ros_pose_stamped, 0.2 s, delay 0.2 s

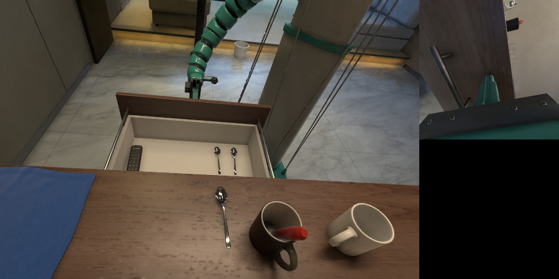R 378 -194 166, 69 70 -18, 12 13 98, 0. Camera 877 277 704, -55 -40 -73, -69 72 12
pose: {position: {x: 0.3778, y: -0.1938, z: 0.1659}, orientation: {x: 0.288, y: 0.712, z: 0.593, w: 0.243}}
gripper: {position: 0.0000}

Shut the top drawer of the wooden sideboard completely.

pose: {position: {x: 0.3841, y: -0.1882, z: 0.1651}, orientation: {x: 0.288, y: 0.712, z: 0.593, w: 0.243}}
gripper: {position: 0.0005}
